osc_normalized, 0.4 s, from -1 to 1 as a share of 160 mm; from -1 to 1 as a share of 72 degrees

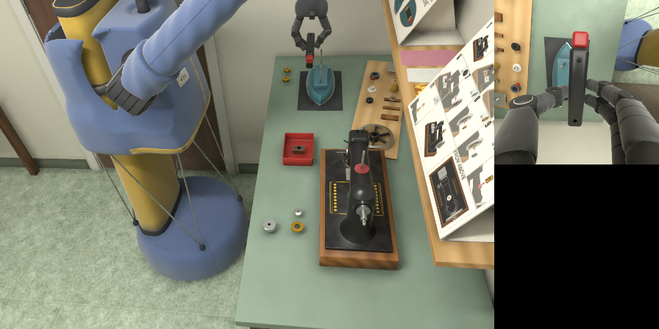R 561 210 998, -1 0 -100, -100 -7 1, 26, tips 0 -24 176, 15 24 178, -15 24 178. Base. Camera 702 -1211 1801, -21 68 -70, 97 21 -9

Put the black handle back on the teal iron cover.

[0.177, 0.136, -0.002, 0.000, 0.000, 0.000, 0.86, 0.000, 0.000, 0.000, 0.000, 0.000, 0.000, 0.000, 0.000, 0.000, 0.000, 0.000, 0.000]
